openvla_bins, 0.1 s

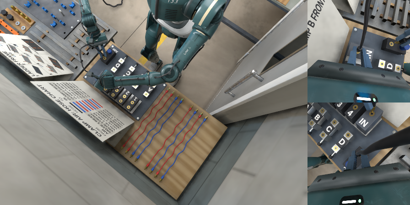R -305 -287 1194, 18 70 69, -96 29 -5, 14. L -324 -137 1160, -51 -18 84, 55 -82 16, 14. Base. Camera 1208, 0 -19 -98

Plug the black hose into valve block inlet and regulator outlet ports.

128 128 128 128 128 128 0 128 128 129 128 128 128 0 128 128 128
